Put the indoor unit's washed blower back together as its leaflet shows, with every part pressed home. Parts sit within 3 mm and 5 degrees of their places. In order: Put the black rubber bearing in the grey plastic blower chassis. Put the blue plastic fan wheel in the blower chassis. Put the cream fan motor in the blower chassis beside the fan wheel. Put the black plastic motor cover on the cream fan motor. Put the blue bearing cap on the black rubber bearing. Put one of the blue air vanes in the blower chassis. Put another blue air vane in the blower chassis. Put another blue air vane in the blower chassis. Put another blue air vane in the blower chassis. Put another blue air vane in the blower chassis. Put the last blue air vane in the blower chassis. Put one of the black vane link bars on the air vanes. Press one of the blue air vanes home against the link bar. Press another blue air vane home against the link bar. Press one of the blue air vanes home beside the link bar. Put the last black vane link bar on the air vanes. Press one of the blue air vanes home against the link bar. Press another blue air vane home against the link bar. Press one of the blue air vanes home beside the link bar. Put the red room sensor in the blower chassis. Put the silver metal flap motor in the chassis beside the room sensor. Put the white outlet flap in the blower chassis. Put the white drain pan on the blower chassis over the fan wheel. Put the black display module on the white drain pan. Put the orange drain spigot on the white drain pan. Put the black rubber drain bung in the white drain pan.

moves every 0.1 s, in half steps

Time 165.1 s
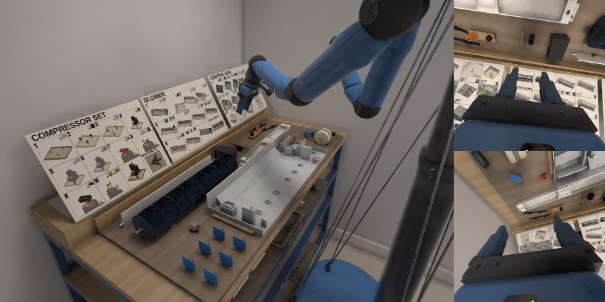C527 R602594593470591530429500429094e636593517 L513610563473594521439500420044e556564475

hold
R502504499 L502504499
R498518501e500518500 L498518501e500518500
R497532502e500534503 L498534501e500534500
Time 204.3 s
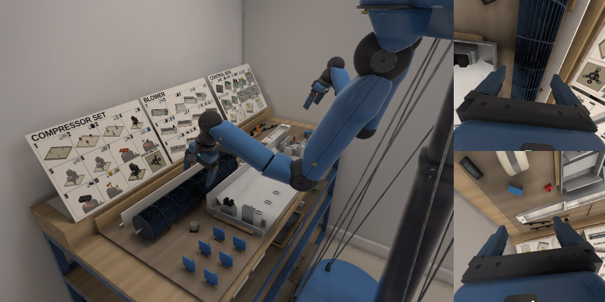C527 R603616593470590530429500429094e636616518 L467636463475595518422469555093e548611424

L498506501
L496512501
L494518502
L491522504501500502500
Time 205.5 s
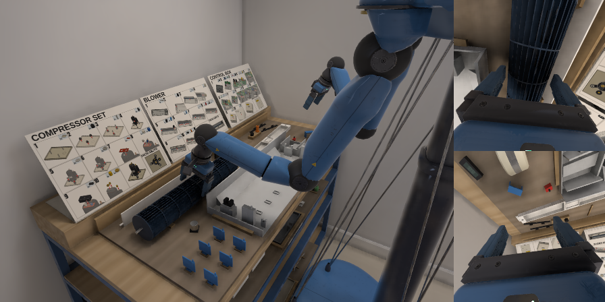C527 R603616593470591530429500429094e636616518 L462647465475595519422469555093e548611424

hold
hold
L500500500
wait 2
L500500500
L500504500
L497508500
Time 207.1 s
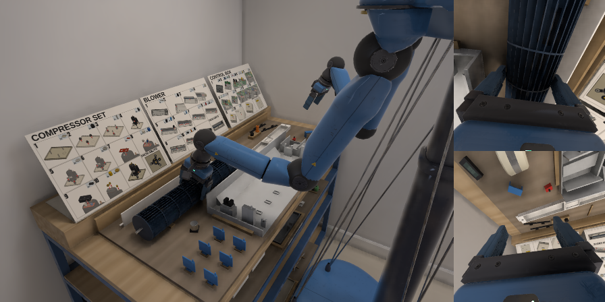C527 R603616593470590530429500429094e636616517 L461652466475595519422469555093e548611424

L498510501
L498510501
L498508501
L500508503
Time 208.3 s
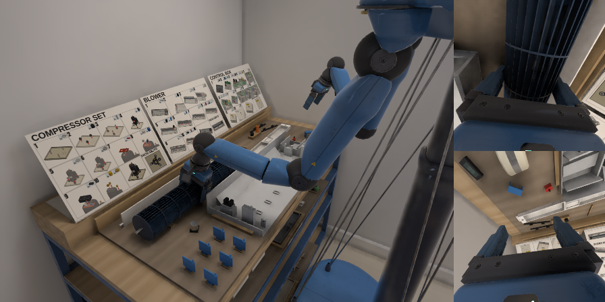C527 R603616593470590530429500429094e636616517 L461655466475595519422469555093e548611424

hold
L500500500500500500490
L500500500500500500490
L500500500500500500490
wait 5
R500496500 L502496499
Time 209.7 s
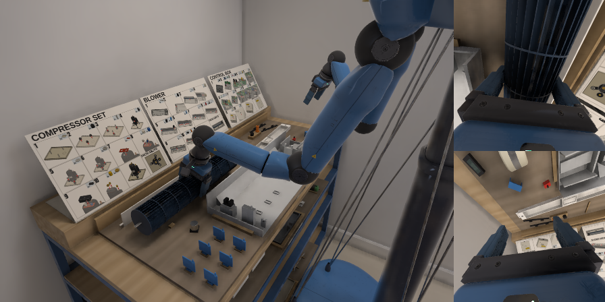C527 R602608593470590530429500429094e636610518 L461648466475595518422469555091e548605424

R502450499e498458504 L502442499e498458501
R502458499e500458500 L500454500e500458500
R500460500e500460500 L500460500e500460500
R500458500e500460500 L500456500e500460500
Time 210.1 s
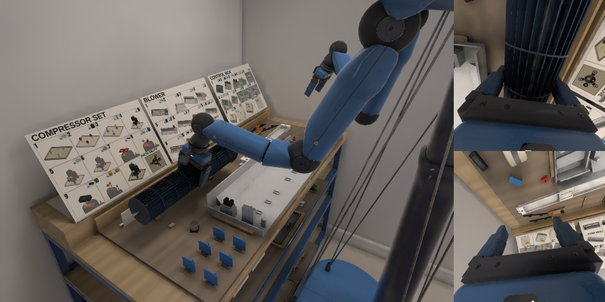C527 R602598593470590530429500429094e636600519 L460637466475595518422469555091e547596424

R502458499e500460500 L500454500e500460500
R502462499e500460497 L502458499e500460500
R503472500e501462492 L502470499e502462499
R503486500 L502484499
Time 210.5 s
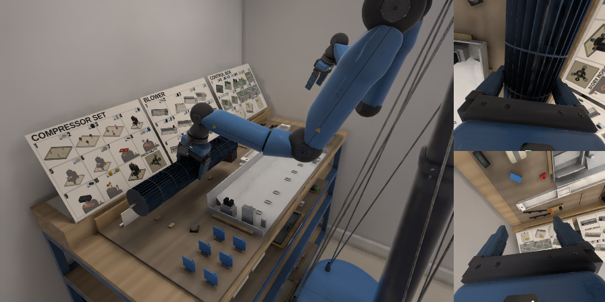C527 R603591593470591530429500429094e636591518 L460630466475595518422469555091e547587424

hold
R500500500
hold
L501496502
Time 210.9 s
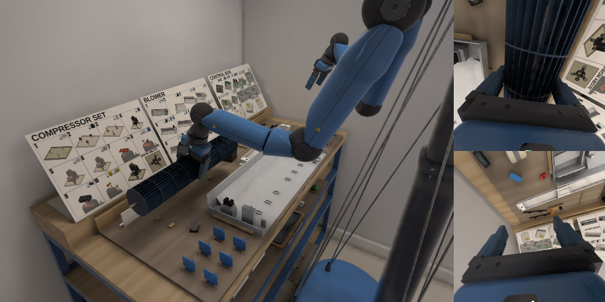C527 R602591593470591530429500429094e636591518 L460630466475595518422469555091e548586424

hold
R505506497499500498500 L516496506
R508518494498498497500 L532494514
R513528491495496493500 L551494523
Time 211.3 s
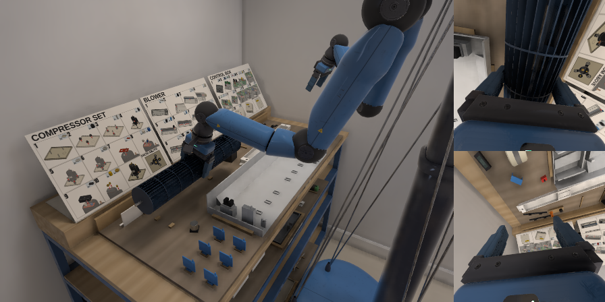C527 R603594592472591529430501429094e636591517 L465630468475595518422469555091e550587424

R517534490493496493500 L564494531
R517534490493496493500 L569498532
R516534488491496491497 L569500527
R515534487493496490500 L566500524
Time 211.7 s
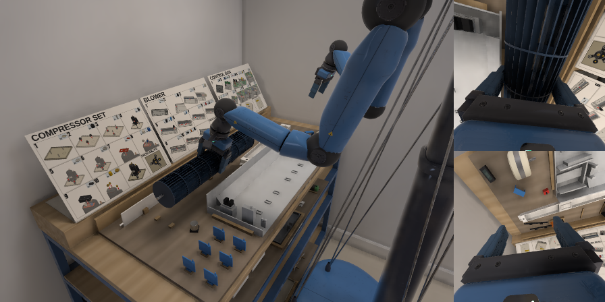C527 R607602590477595522432500426094e637592514 L480630475475595518422469555091e559590422

R512534486494496492500 L565500525
R515536487494496492500 L564498528
R519536489491496491500 L565496530
R519536489491496491500 L567496529
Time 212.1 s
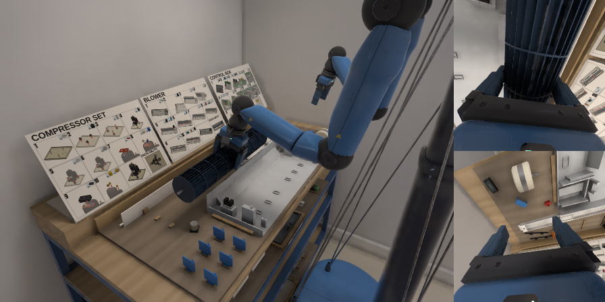C527 R610609587482597517434501425091e638592511 L492630480475595518422469555091e567592420

R517536490493496490500 L564496528
R519534489494496492500 L563500526
R517534486493496493497 L566502527
R515534487491496491507 L566500527
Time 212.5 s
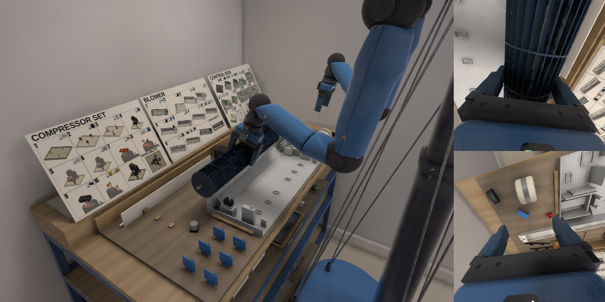C527 R614618585488599510437500422091e639593508 L509630488474595518422469555091e573593418

R515534490493496490500 L564498531
R517536490494496492500 L565496532
R519536489494496492500 L565496532
R519534489491496491500 L564504528
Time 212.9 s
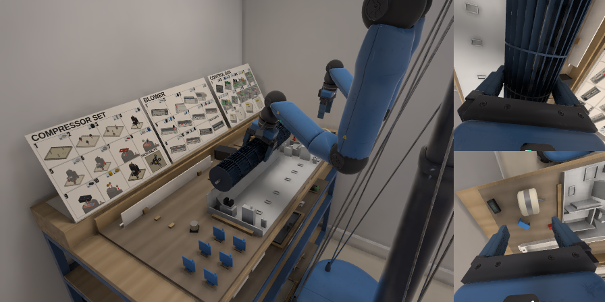C527 R618626582495600505440500420088e639593506 L523630495474595518422469555091e576593416

R519532489491496491500 L561514520
R515528490495496493503 L545524512
R510520490497498495500 L528528505
R505510494498498497495 L513518501
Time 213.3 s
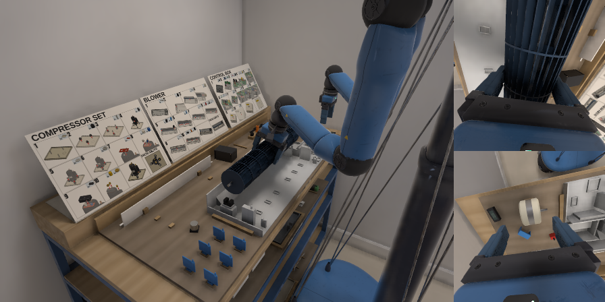C527 R621632581499600501442500419091e640593505 L531635497475595518422469555091e577593414

hold
hold
hold
hold
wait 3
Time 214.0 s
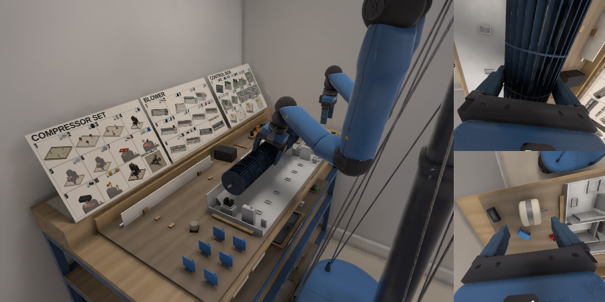C527 R621632580499600500442500418086e640593505 L532636497475595518422469555091e578593414

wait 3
L499498498
L498498497
R502500499 L497502495
L495504496
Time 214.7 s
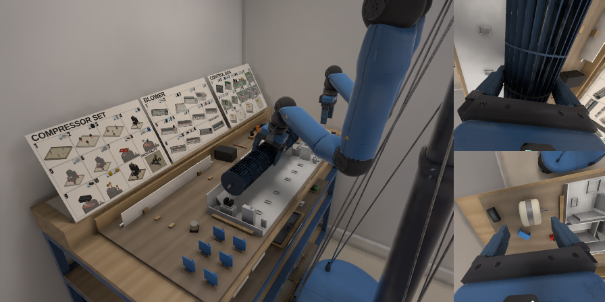C527 R621632580499600500442500418086e640593505 L531637497475595518422469555091e578593414

L496508498
L499508498
L500508497
L500508497
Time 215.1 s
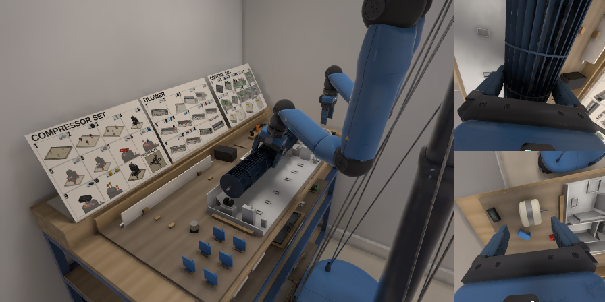C527 R621632580499600500442500418086e640593505 L530639496475595518422469555091e578593413

L500508500
L502508499
L503506500
L503508500
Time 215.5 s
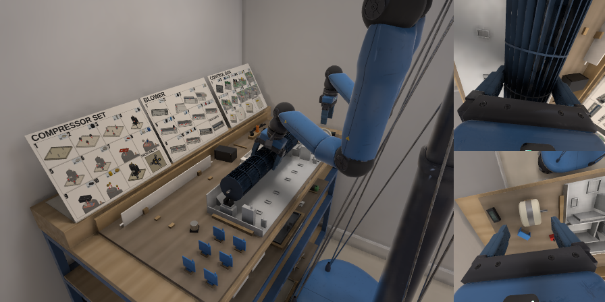C527 R621632580499600500442500418086e640593505 L530642496475595518422469555091e578593413

L500508500
L499508498
L499508498
L499508498
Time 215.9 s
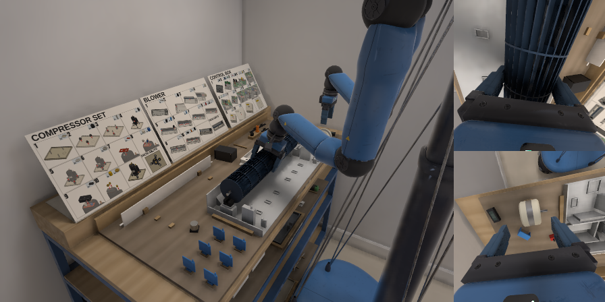C527 R621632580499600500442500418086e640593505 L530644496475595518422469555091e578593413

L499508498
L502508499
L502508499
L500506500
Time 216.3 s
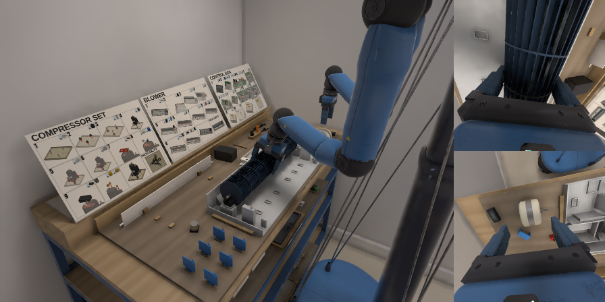C527 R621632580499600500442500418086e640593505 L530646496475595518422469555091e578593413

L500502500
hold
hold
L500500500
L500502500
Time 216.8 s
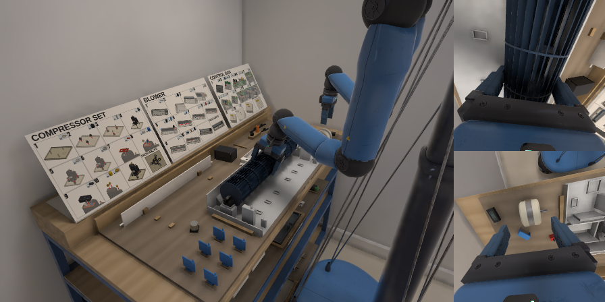C527 R621632580499600500442500418086e640593505 L530647496475595518422469555091e578593413

L500504500
L503504500
L503502500
L503502500
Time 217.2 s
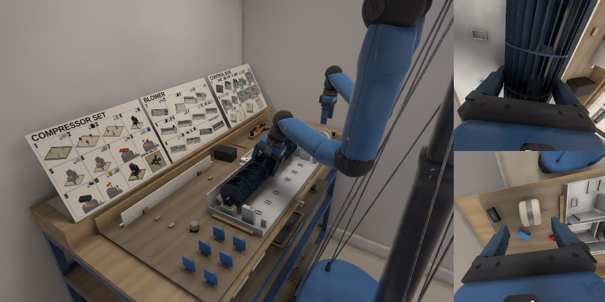C527 R621632580499600500442500418086e640593505 L530649496475595518422469555091e578593413

L502504499
L500504500
L500504500
L500502500
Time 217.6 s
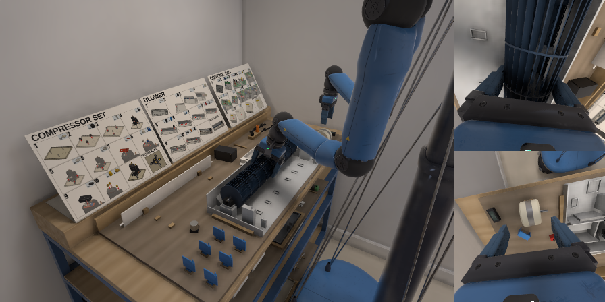C527 R621632580499600500442500418086e640593505 L530650496475595518422469555091e578593413

L500502500
L502504499
L502504499
L502504499
